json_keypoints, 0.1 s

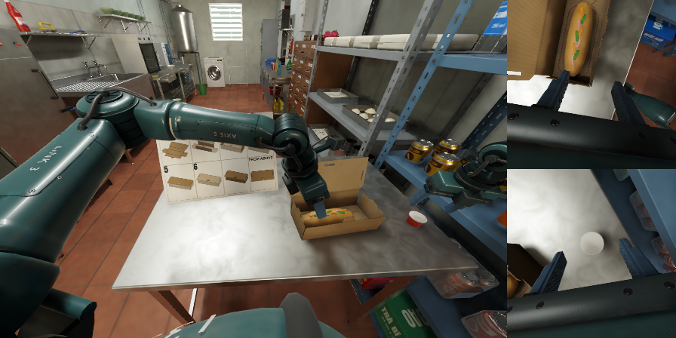R 550 -421 914, 25 -2 -97, -9 -100 0, 78. L 426 -68 976, 16 -40 -90, -93 -37 1, 62. Base. Camera 114 18 1296, 78 17 -60, 21 -98 0
{"right": {"points": [519.7, -418.1, 1030.3, 554.4, -372.5, 914.2, 545.2, -469.6, 914.3]}, "left": {"points": [407.1, -20.4, 1084.1, 387.9, -83.4, 975.8, 463.7, -52.8, 975.4]}, "base": [0.0, 0.0, 0.000]}

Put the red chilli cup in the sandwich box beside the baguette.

{"right": {"points": [521.6, -417.6, 1017.3, 556.2, -374.1, 901.2, 547.3, -467.2, 901.3]}, "left": {"points": [407.5, -20.5, 1083.9, 388.1, -83.4, 975.5, 463.9, -52.8, 975.0]}, "base": [0.0, 0.1, 0.000]}
